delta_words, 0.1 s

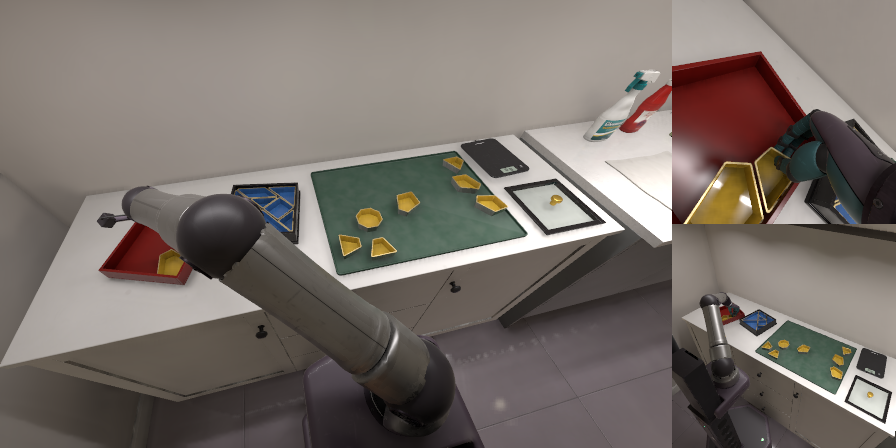R -429 616 453, 4 99 -12, -28 13 95, 0, tips 14 38 124, 22 53 125, 5 53 125, -10 43 56, -22 41 51. Base. Camera 651, 0 77 63, 100 0 0

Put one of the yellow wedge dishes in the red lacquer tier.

R right 1 down 2 tipaway 0 open 9t500494500i499507500m500507500r500499502l500500502 B500500500
